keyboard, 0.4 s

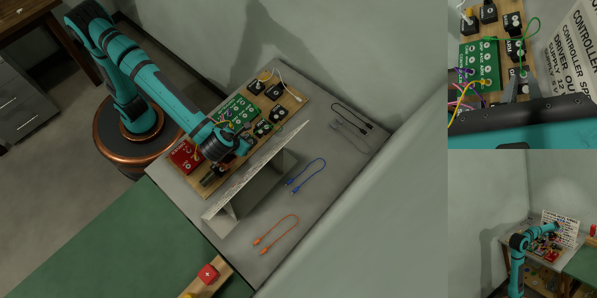R 20 942 483, 44 77 46, 73 0 -69, 21. Camera 1019, -6 90 43, 100 7 0

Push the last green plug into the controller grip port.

> a4 r14 s4 x1
